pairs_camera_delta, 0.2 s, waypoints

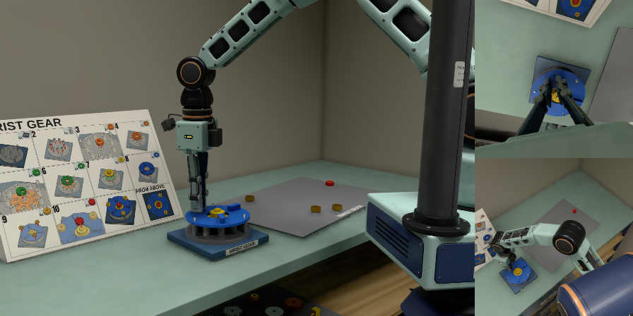R -84 97 1056, 0 98 19, 31 -18 93, 11. Base. Camera 386, 0 -98 -19

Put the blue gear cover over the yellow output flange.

rotation rx=-0.1 ry=+0.0 rz=+0.0 grip=+14 | base forward=+0 left=+0 turn_left=+0.0
